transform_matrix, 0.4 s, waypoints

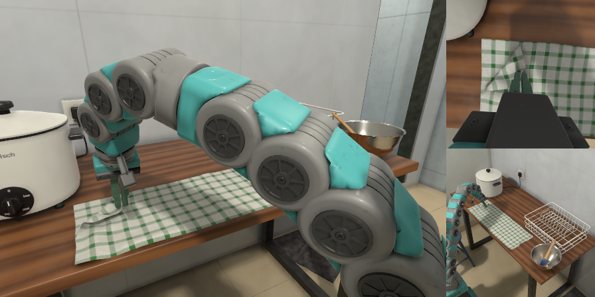R 621 325 30, 38 2 -92, 1 -100 -2, 4. Camera 61 345 341, 84 -42 -34, -45 -89 -1
matrix: 0.924 0.006 0.383 0.621 -0.003 -1.000 0.022 0.325 0.383 -0.021 -0.923 0.030; gripper: 0.004

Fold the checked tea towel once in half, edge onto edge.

matrix: 0.922 0.007 0.388 0.623 -0.002 -1.000 0.024 0.328 0.388 -0.023 -0.921 0.043; gripper: 0.000
